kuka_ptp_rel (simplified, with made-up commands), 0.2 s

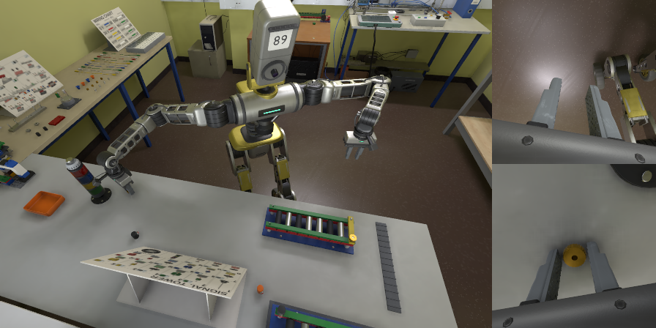R joints 105 130 -108 80 -99 82 7, 55 -688 796, 0 0 -100, -82 -57 0, 32. L joints 94 79 -86 130 -85 95 27, 321 300 927, 0 0 -100, -41 -91 0, 30. Torso joints 346. Base. Camera 841 -336 1665, -64 19 -74, 32 95 -4

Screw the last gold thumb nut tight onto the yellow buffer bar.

R: GRIP(0.0)
